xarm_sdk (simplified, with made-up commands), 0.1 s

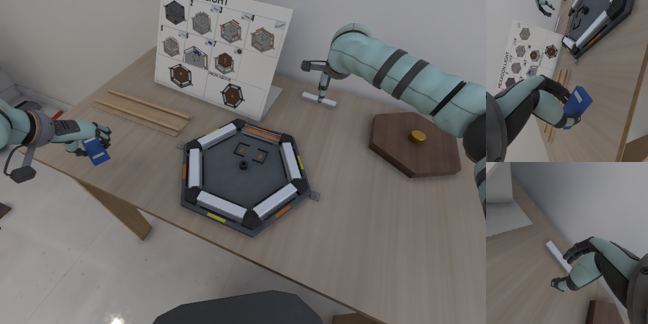R 657 -321 88, -1 1 -100, 90 -43 -1, 42, tips 12 12 105, 17 67 105, 4 67 105. L 518 274 89, 25 16 -96, -54 84 0, 31, tips 11 -17 104, 18 -61 105, 3 -62 105. Base. Head -8 46. Camera 144 -11 497, 58 -10 -81, -14 -99 2
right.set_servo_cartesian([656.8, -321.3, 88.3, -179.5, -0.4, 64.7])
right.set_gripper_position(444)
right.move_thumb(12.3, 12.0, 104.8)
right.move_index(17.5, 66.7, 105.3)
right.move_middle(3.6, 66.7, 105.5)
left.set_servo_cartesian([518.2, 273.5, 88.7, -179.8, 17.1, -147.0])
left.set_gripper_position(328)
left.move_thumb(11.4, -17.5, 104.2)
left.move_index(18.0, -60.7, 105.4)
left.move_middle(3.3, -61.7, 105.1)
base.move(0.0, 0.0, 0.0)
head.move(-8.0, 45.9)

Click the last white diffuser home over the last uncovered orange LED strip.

right.set_servo_cartesian([692.2, -341.9, 75.5, -180.0, -0.1, 60.0])
right.set_gripper_position(446)
right.move_thumb(12.3, 12.2, 104.8)
right.move_index(17.4, 66.5, 105.3)
right.move_middle(3.7, 65.9, 105.4)
left.set_servo_cartesian([518.0, 273.4, 88.9, -179.8, 17.1, -147.1])
left.set_gripper_position(172)
left.move_thumb(13.0, -31.2, 101.3)
left.move_index(17.7, -51.0, 103.5)
left.move_middle(3.2, -56.8, 104.1)
